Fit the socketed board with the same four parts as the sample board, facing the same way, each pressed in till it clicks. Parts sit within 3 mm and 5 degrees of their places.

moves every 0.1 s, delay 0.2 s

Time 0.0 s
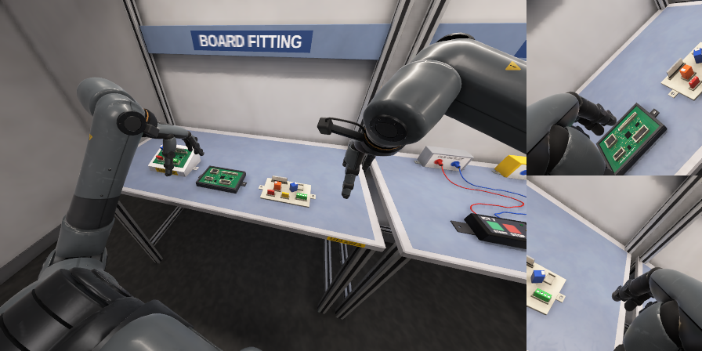C539 R553571327501600500543500590096t517487622i529606624m506607625r482607621e613541254 L443579357500600499457500410096t517513622i529394623m506393625r482393621e403601287

hold
R500498500 L500498500
R500495500e500495500 L500495500e500495500
R500489500e500489500 L500489500e500489499
R500484499e500483500 L500484499e500484499
R500479499e500480500 L500479499e500480500
R500475500e500477500 L500475499e500477502
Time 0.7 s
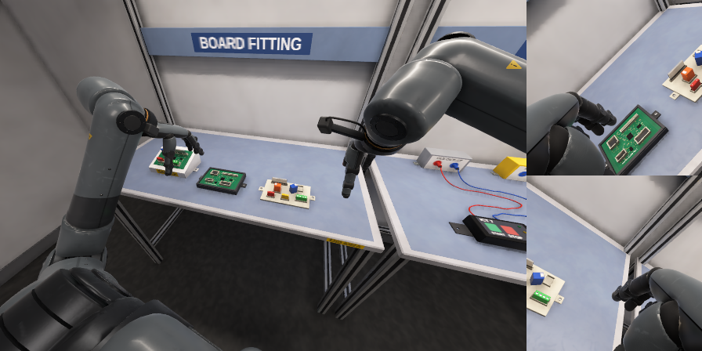C539 R553570327501600500543500590096t517487622i529606624m506607625r482607621e613541254 L443579357500600499457499410096t517513622i529394623m506393625r482393621e403600287

R500474500e499476500 L500474500e500476503
R500477500e500478500 L500477500e500478501
R500478500e500479500 L500478500e500478500
R500478500e500479500 L500478500e500478500
R500478500e500478500 L500478500e500478500
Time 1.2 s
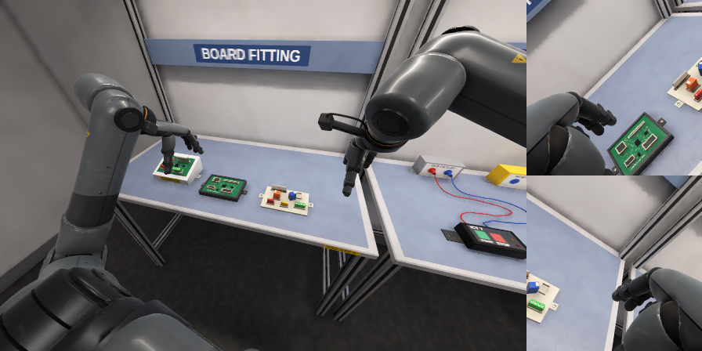C539 R553569327501600500543500590096t517487622i529606624m506607625r482607621e613540254 L443577357500600499457499410096t517513622i529394623m506393625r482393621e403600288

R500478500e500478500 L500478500e500478500
R500478500e500478500 L500478500e500478500
R500478499e500478500 L500478500e500478500
R500478499e500478500 L501478500e500478500
R500478500e500478500 L501478500e500478500
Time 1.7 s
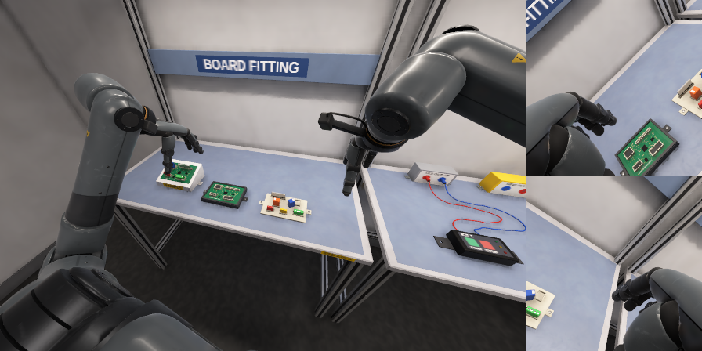C539 R553569327501600500543500590096t517487622i529606624m506607625r482607621e613540254 L443577357500600499457499410096t517513622i529394623m506393625r482393621e403600288

R500479500e500478500 L500478499e500479500
R500480500e500479500 L500479499e500480500
R500481500e500480500 L500481500e500480499
R500479500e500480500 L500479500e500479500
R500479500e500480500 L500480500e500479500
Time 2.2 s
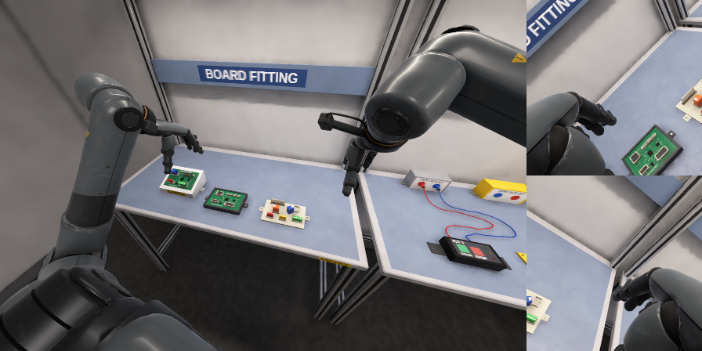C539 R553569327501600500543500590096t517487622i529606624m506607625r482607621e613540254 L443577357500600499457499410096t517513622i529394623m506393625r482393621e403600288

R500479500e500480500 L500479500e500480500
R500481499e500480500 L500481500e500480499
R500484499e501481499 L500483500e500482497
R501488500e501485499 L500488500e500486496
Re501492500 L500494499e500493497
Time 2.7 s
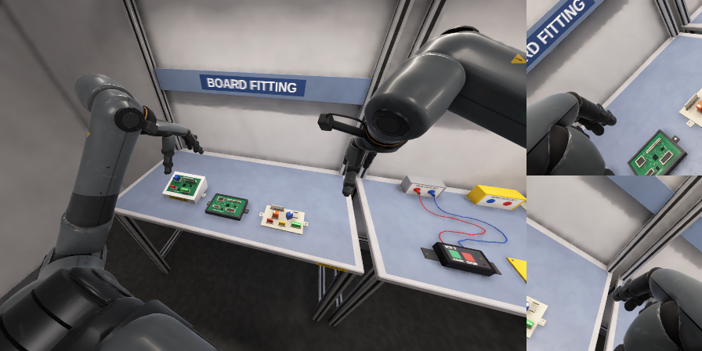C539 R553570327501600500543500590096t517487622i529606624m506607625r482607621e613540254 L443578357500600499457499410096t517513622i529394623m506393625r482393621e403600288

R500498500
hold
hold
hold
hold
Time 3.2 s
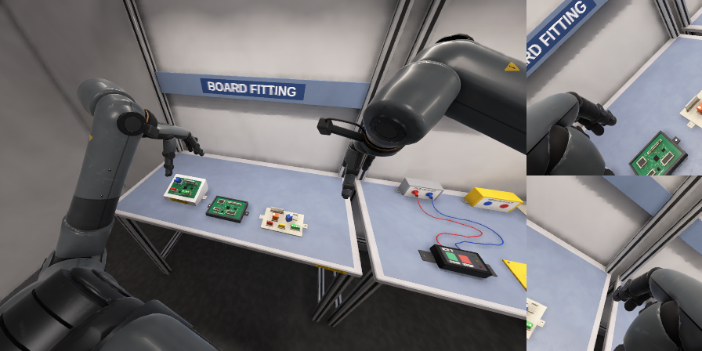C539 R553571327501600500543500590096t517487622i529606623m506607625r482607621e613541254 L443579357500600499457499410096t517513622i529394623m506393625r482393621e403601287

B504500500
B516500500
B531500500
B543500500
B551500500
B555500500
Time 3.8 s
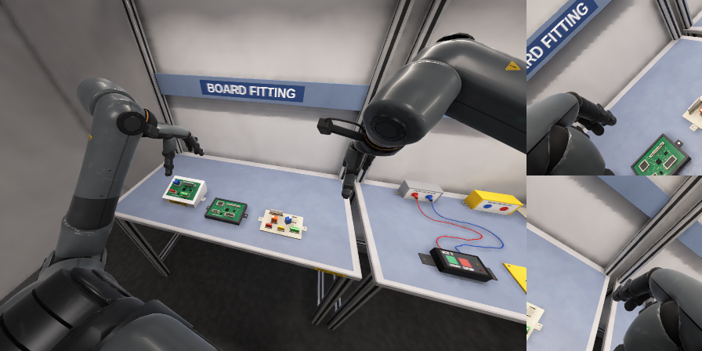C539 R553570327501600501543499590096t517487622i529606624m506607625r482607621e616541259 L443578357501600500457500410096t517513622i529394623m506393625r482393621e406601292

B553500500
B544500500
B533500500
B519500500
hold
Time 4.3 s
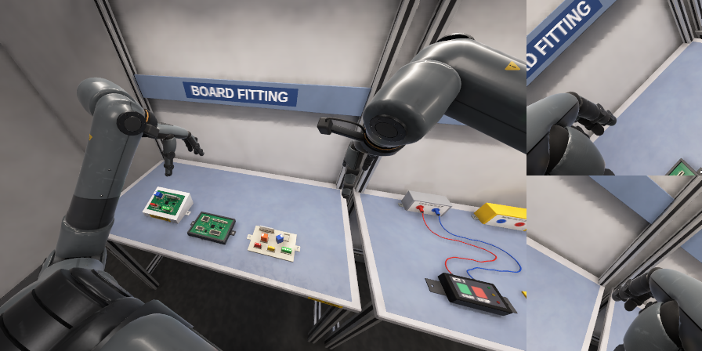C539 R553571327500600500543500590096t517487622i529606623m506607625r482607621e613541254 L443579356500600499457499410096t517513622i529394623m506393625r482393621e403600287

hold
L498498496
hold
hold
hold
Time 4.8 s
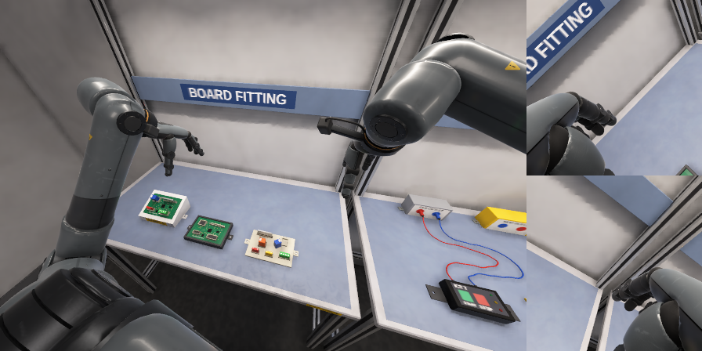C539 R553570327501600500543499590096t517487622i529606623m506607625r482607621e614541255 L443579357500600499457500410096t517513622i529394623m506393625r482393621e404601288

hold
Lr501508501
Lr503537497
Lr505562472
Lr504555453
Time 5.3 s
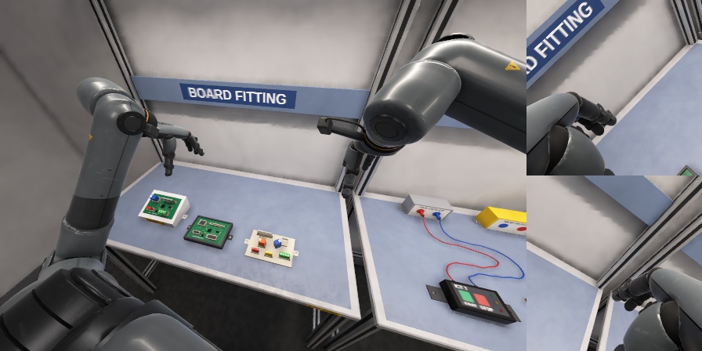C539 R553571327501600500543500590096t517487622i529606623m506607625r482607621e613541254 L443579357500600499457499410096t517513622i529394623m506393625r482398622e403601287

Lr502528452
Lr500506472
Lr500500490
Lr500500496
L503504499t500495501i499505501m500506500e497499496
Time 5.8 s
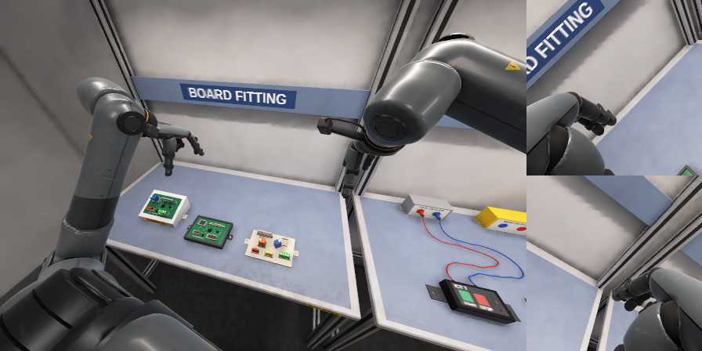C539 R553571327501600500543500590096t517487622i529606623m506607625r482607621e613541254 L443579357500600499457499410096t517513622i529394623m506393625r487460569e403601287

L510511499500501500500t500489502i499511501m500511500e492498490
L519521499500505500500t500487502i499511501m500512500e486494483
L526529497500512500500t500488501i499512500m500512500e487496481
L531535496500520500500t500493500i499512500m500512500e495504485
L533539497500529499500i499511500m500512500
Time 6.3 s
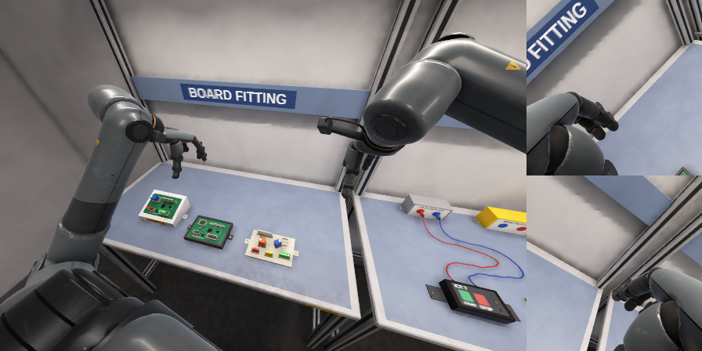C539 R553571327501600500543500590096t517487622i529606623m506607625r482607621e613541254 L449585357500600499452499412081t517503624i528405625m506404625r487460567e399599281

L535541498500535499500t500497498i499511500m500512500
L535542497500537499500t500491500i499511500m500512500
L535542497500537499500t500489500i499511500m500512500
L535541496501537499500t500489500i499505500m500505500
L535540496501537499500t500490500i500504500m500504500
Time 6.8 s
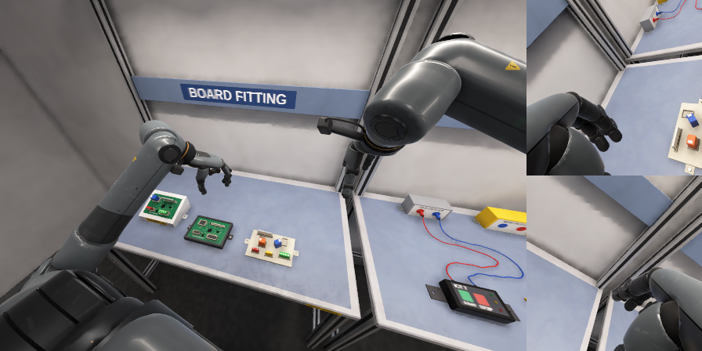C539 R553571327501600500543500590096t517487622i529606623m506607625r482607621e613541254 L468607354499600499412499453052t517492624i526424625m506423625r487460567e402603281

L534540496500537500500t500498500m500501500
L534540496500537500500t500493499i499507499m500507499r500500499
L534540497500537499500t500498500i500501500m500501500r500499500e528506526
L534540497500537499500t500495500e533507527
L536540497501537500500t500490498i500503499m500503499r500500499
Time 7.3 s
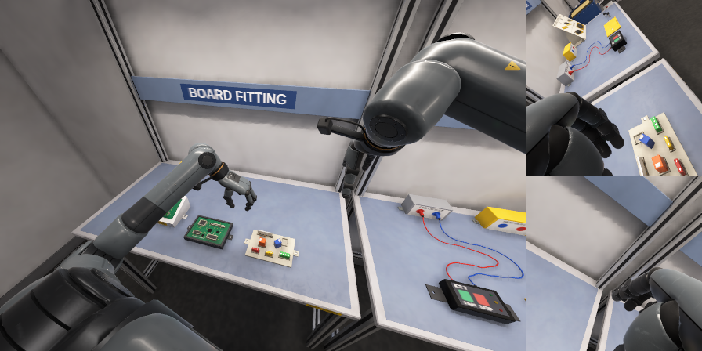C539 R553571327501600500543500590096t517487622i529606623m506607625r482607621e613541254 L487629352499600499402499520033t517480623i525432624m506431624r487460566e412605294

L536540497501536500500t500498500i500499500m500499500r500501500
L536539497500536500500
L535539496500535499500r500500501
L535539496501531499500
L530538497501523500500
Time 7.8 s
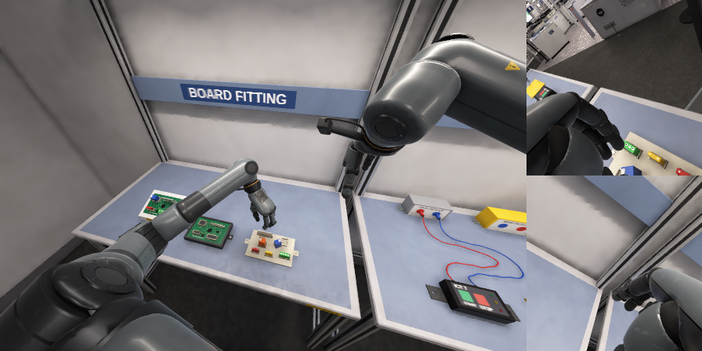C539 R553571327501600500543500590096t517487622i529606623m506607625r482607621e613541254 L505651349499600499436500577030t517476623i526430625m506430624r487460566e435606308

L524534497501513500500
L515529498501506500500
L507524499
L502516500
L500507500
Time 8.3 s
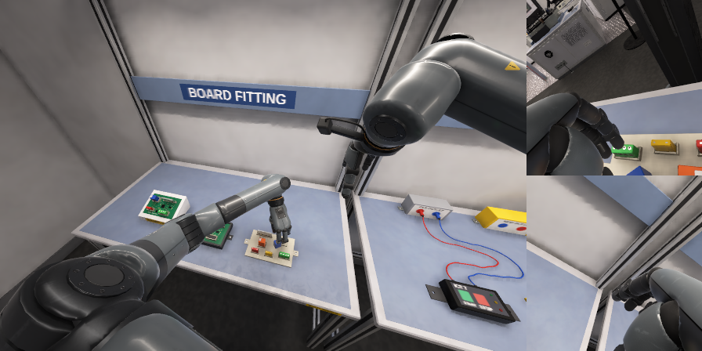C539 R553571327501600500543500590096t517487622i529606623m506607625r482607621e613541254 L518669348499600500463500593031t517477624i526430625m506430624r487460567e451607312

hold
hold
L500505500
L500511501500499499500
L501514501
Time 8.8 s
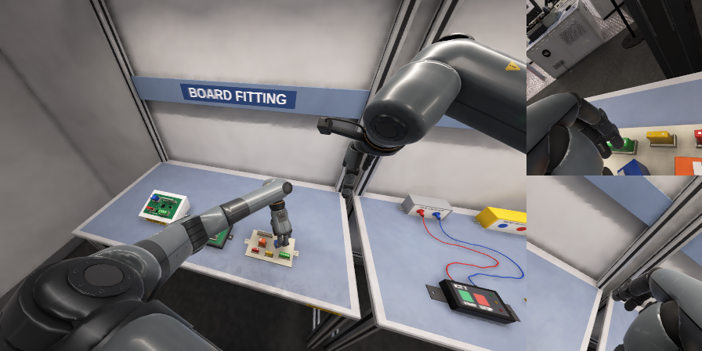C539 R553571327501600500543500590096t517487622i529606623m506607625r482607621e613541254 L518672348499600500462499593031t517477624i526430625m506430624r487460567e452607311

L501514500
L500512500
L500509500t500496500i500503500m500502500
L500505500t500494500i500505500m500508500
L500502500i500505500m500510500
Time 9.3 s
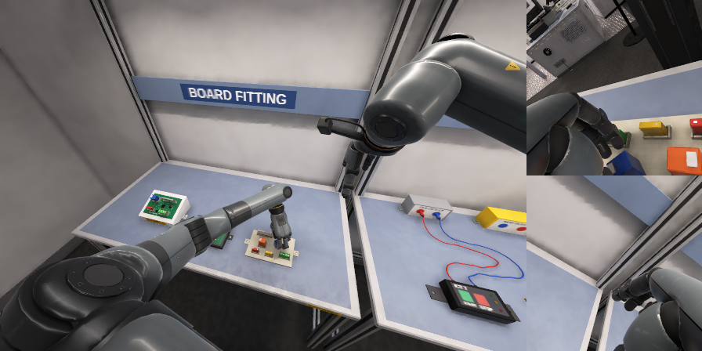C539 R553571327501600500543500590096t517487622i529606623m506607625r482607621e613541254 L518680348500600500462500592031t517477624i526430625m506430624r487460567e455608311

L500501500t500495500i500505500m500505500
L500501500t500496500i500505500m500504500
Lt500494498i500503499m500503498
L500499500t502481494i499509497m500510496r500500497
L500495500t503469487i499514494m500515492
